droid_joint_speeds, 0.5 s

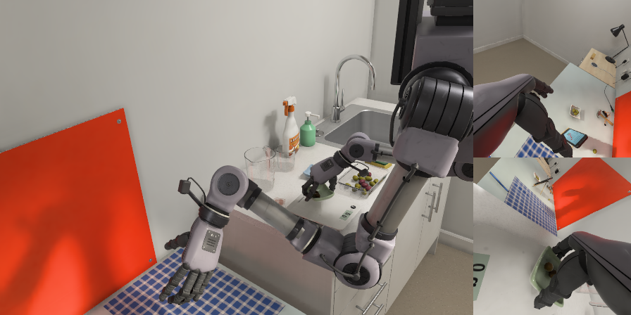R joints -30 1 126 15 -55 -50, 325 -252 72, 24 -23 -94, 76 65 4, 80, tips 14 -4 125, 25 96 127, 5 87 125, -12 43 56, -28 40 51. L joints 12 5 110 -32 -99 127, 504 412 267, 72 10 -69, 43 -84 32, 96, tips 15 12 123, 26 -105 124, 5 -106 125, -16 -106 122, -40 -102 103. Torso joints 750. Base. Camera 99 924 851, 36 -81 -47, -93 -37 -7

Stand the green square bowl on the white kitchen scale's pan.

[0.01, -0.03, -0.10, 0.01, 0.07, -0.06, 0.32, 0.000, 0.000, 0.000, 0.000, 0.000, 0.000, 0.000, 0.000, 0.000, 0.000, 0.000, 0.000, 0.000, 0.000, 0.000, 0.00, 0.00, 0.00, 0.00, 0.00, 0.00, 0.00, 0.000, 0.000, 0.000, 0.000, 0.000, 0.000, 0.000, 0.000, 0.000, 0.000, 0.000, 0.000, 0.000, 0.000, 0.000, 0.000, 0.000, 0.000, 0.000]
